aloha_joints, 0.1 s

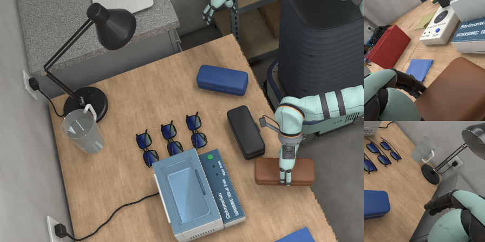R joints 118 33 -92 110 -139 93 -101, 465 44 225, 0 0 -100, 100 0 0, 81, tips 13 -10 103, 18 89 104, 3 89 105. L joints 25 85 -26 96 73 -91 118, 473 572 99, 0 0 -100, -39 -92 0, 68, tips 13 5 105, 18 -76 105, 3 -77 105. Torso joints 204. Camera 728 1006 1359, -1 -49 -87, -94 30 -16
[0.442, 1.491, -0.458, 1.675, 1.282, -1.594, 2.067, 0.85, 0.013, 0.005, 0.105, 0.018, -0.076, 0.105, 0.003, -0.077, 0.105, 2.066, 0.581, -1.603, 1.921, -2.431, 1.630, -1.759, 1.00, 0.013, -0.010, 0.103, 0.018, 0.089, 0.104, 0.003, 0.089, 0.105, 0.204]

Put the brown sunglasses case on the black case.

[0.439, 1.555, -0.418, 1.749, 1.330, -1.561, 1.968, 0.66, 0.014, -0.028, 0.106, 0.017, -0.053, 0.104, 0.003, -0.064, 0.104, 2.066, 0.581, -1.603, 1.920, -2.432, 1.629, -1.759, 1.00, 0.013, -0.010, 0.103, 0.018, 0.089, 0.104, 0.003, 0.089, 0.105, 0.204]
